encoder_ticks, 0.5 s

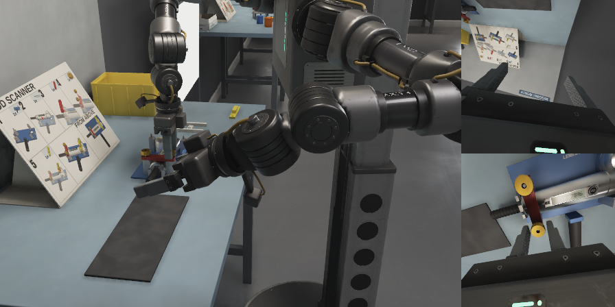R joints 101 -10 -124 99 -53 5 31, 430 20 79, 0 0 -100, -24 -97 0, 32. L joints 101 116 -104 119 -31 20 71, 395 531 270, 77 -44 -46, 50 87 0, 110. Torso joints 814. Base. Camera 312 1264 647, -3 -91 -42, -100 4 -1
3192,1940,637,3174,1440,2104,2397,32,3196,3367,864,3398,1700,2280,2861,110,814,0,0,2048

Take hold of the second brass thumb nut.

3189,1938,632,3172,1446,2101,1643,32,3196,3367,856,3397,1706,2279,2858,110,818,0,0,2048
